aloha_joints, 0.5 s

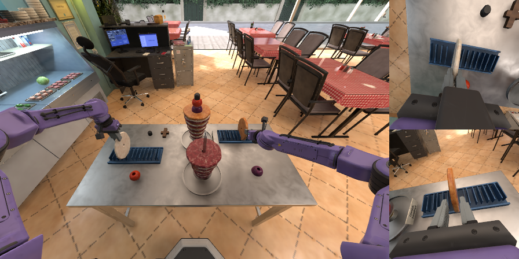R joints 100 55 53 92 18 33 78, 688 -333 150, 82 1 -57, 1 -100 0, 28. L joints 126 41 23 72 -30 -69 25, 600 420 186, 9 0 -100, 0 -100 0, 9. Torso joints 779. Base. Head 0 45. Camera 132 0 718, 71 0 -70, 0 -100 0
[2.192, 0.711, 0.396, 1.264, -0.516, -1.196, 0.428, 0.10, 1.743, 0.966, 0.926, 1.601, 0.315, 0.571, 1.367, 0.30, 0.779, 0.000, 0.000, 0.000, 0.002, 0.781]

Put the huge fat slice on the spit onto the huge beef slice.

[2.496, 0.915, 0.374, 1.545, -0.654, -1.111, 0.367, 0.00, 1.741, 0.965, 0.926, 1.600, 0.313, 0.570, 1.369, 0.30, 0.780, 0.000, 0.000, 0.000, 0.003, 0.781]
